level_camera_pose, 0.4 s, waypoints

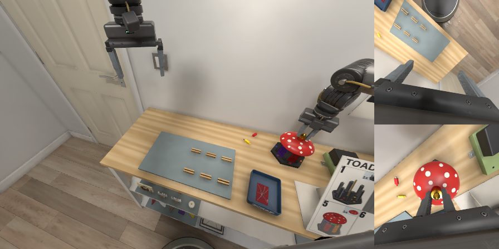R 524 473 415, 0 100 0, 77 0 -64, 25. L -135 177 403, 0 100 0, -99 0 -13, 110. Base. Camera 629, 0 70 72, 100 0 0
R631618354500600500577500436025 L466544351500600500401500487110 B500500500

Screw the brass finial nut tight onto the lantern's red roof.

R631618354500600500495500400000
